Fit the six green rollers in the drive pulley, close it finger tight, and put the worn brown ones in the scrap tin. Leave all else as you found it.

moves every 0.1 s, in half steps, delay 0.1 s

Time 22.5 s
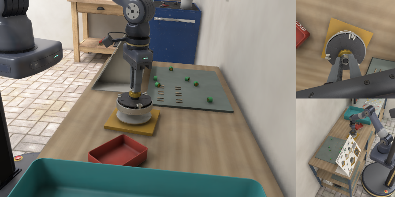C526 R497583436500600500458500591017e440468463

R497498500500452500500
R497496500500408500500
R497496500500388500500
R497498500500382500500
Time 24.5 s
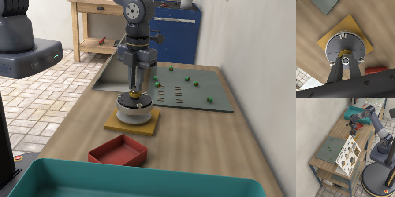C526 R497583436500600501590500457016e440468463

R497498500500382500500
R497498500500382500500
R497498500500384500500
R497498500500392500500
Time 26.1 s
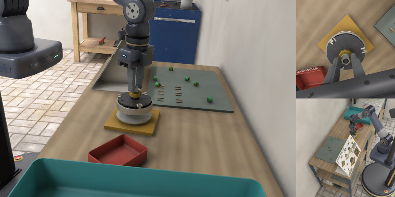C526 R497583436499600500562500578026e440468463

R497500500499614499500
R497498500500618500500
R499498499500616500500
R497500500500618500500
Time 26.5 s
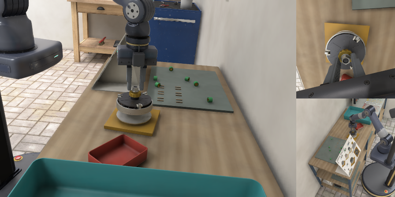C526 R497583436499600500600501506026e440468463

R499498501500616500500
R499498501500616500500
R499498501500616500500
R497500500500616500500
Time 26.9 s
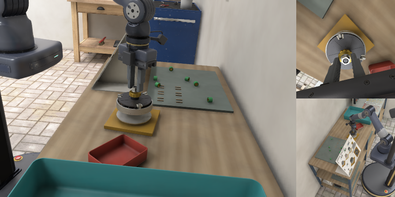C526 R497583436500600500569500428026e440468463

R497498500500616500500
R497498500500618500500
R499498499500618500500
R500500500500616500500
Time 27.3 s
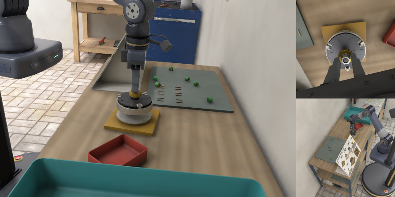C526 R497583436500600500489500401026e440468463

R499500501500616500500
R499498501500618500500
R497496500499616499500
R499498499499616499500
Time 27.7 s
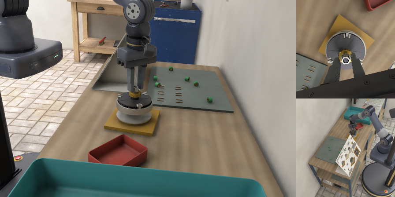C526 R497583436500600500423500436026e440468463

R497498500500616500500
R497500500500616500500
R497498500500618500500
R497500500500618500500
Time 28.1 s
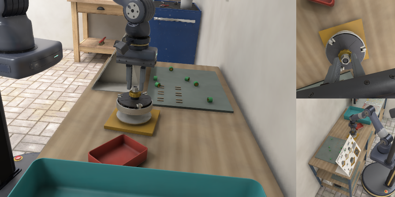C526 R496583436500600500404500528026e440468463

R499498499500618500500
R499498499500608500474
R497498500499566499500
R497500500499524499500
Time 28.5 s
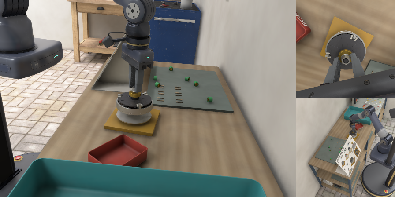C526 R496583435499600500454500589021e440468463

R499498501500504500500
R499498501500492500500
R499498501500452500500
R499500501500408500500
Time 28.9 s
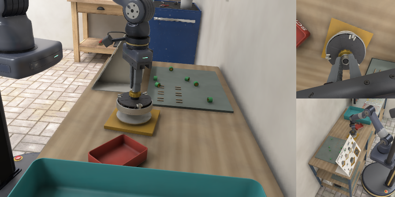C526 R496583436500600499452500588016e440468463

R499498501501386499500
R499498501500382500500
R499498501500384500500
R499498501500384500500
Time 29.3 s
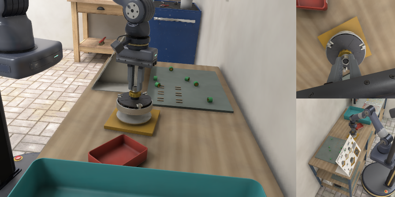C526 R496583435500600499403500524016e440468463

R499498501501382501500
R497500503501384501500
R496500502500384500500
R496500502500384500500
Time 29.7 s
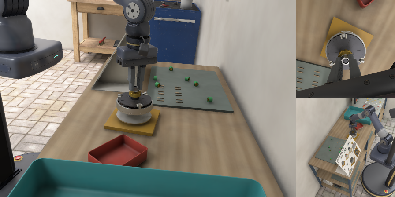C526 R497583435500600500419500441016e440468463

R496500502501384501500
R496500502501384501500
R494500500500384500500
R494500500500384500500
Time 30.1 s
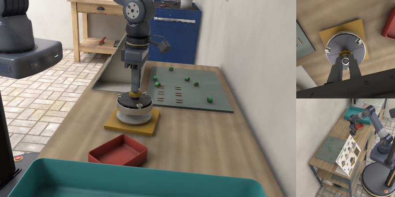C526 R497583435500600500494500400016e440468463

R496500499500384500500
R496500499500384500500
R496498499499384501500
R496498499499382501500
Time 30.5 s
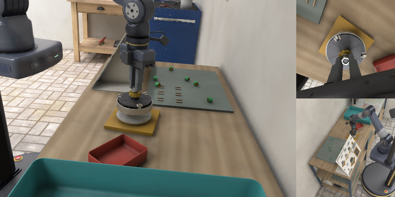C526 R497583436500600501572500431016e440468463

R496498499500384500500
R497500497500384500500
R497500497500382500500
R499500499500382500500
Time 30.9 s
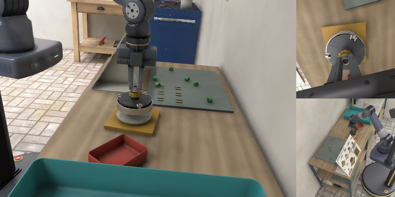C526 R497583436500600501600500499016e440468463

R499500499500384500500
R499500499500392500500
R499500499500434500500
R499500499500476500500
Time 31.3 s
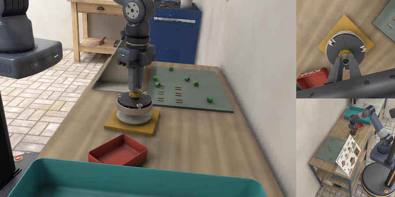C526 R496583436499600500561500579016e440468463

hold
hold
R499500499499500499515
R499500499499500499510
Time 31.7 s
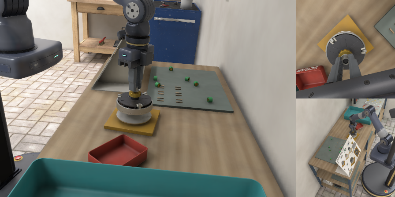C526 R496583436499600500558500582016e440468463

R499500499500500500500
hold
hold
hold
hold
